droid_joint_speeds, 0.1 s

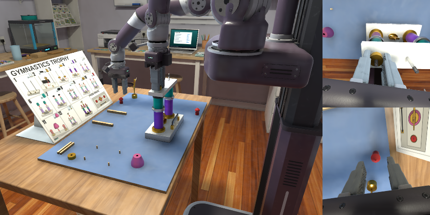R joints 0 90 -6 50 0 47 91, 602 -187 76, 0 0 -100, 100 -1 0, 42. L joints -28 18 36 115 0 11 -161, 310 54 211, 0 0 -100, -16 -99 0, 25. Torso joints 806. Base. Camera 40 790 471, 30 -86 -40, -94 -33 0

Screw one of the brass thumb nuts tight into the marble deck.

[0.00, 0.01, 0.00, -0.01, 0.00, 0.01, 0.00, 0.55, 0.01, 0.00, 0.01, 0.00, 0.07, 0.00, -0.11, 1.00, 0.000, 0.000, 0.000, 0.00]
